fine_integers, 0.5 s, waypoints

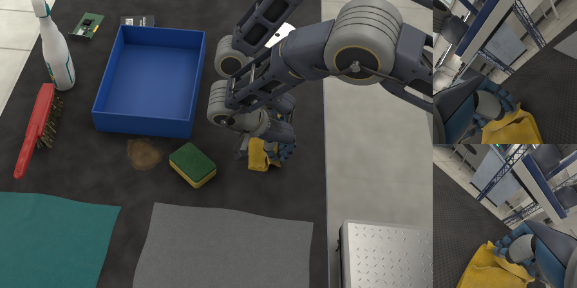R 614 -141 35, -10 0 -100, -96 25 10, 0, tips 12 30 104, 17 40 105, 3 39 105, -10 38 102. L 614 -34 36, -10 0 -100, 97 24 -9, 5, tips 12 -29 104, 18 -46 105, 3 -47 106, -12 -49 104. Camera 698 624 953, 5 -59 -80, -99 -11 1
61409,-14099,3519,18816,-24177,-965,0,1210,2991,10434,1669,4016,10475,325,3885,10517,-1002,3843,10200,61360,-3368,3650,-18916,-24096,896,470,1243,-2905,10402,1756,-4584,10538,279,-4687,10607,-1177,-4930,10378

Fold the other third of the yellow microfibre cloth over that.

59095,-13835,2109,19139,-24589,-408,43,1367,4139,10061,1672,3283,10195,363,3646,10336,-1004,3922,10203,59063,-3668,2642,-19236,-24521,262,2660,1232,-1987,10468,1741,-5960,10584,301,-5903,10562,-1038,-5949,10233
